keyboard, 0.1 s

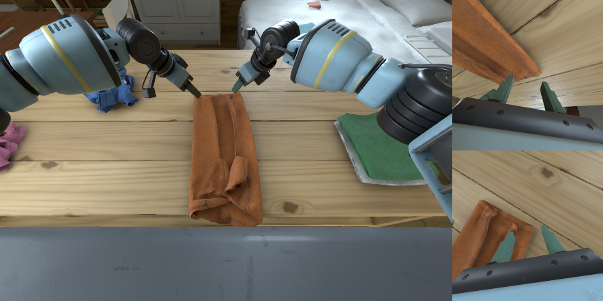R 55 386 514, -35 87 35, 71 0 71, 55. L -116 371 469, 36 87 34, -71 1 71, 55. Base. Head 0 58. Camera 1269, 0 85 53, 100 0 0

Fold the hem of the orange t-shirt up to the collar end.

R> f2 w1 x3 L> f6 w12 x3
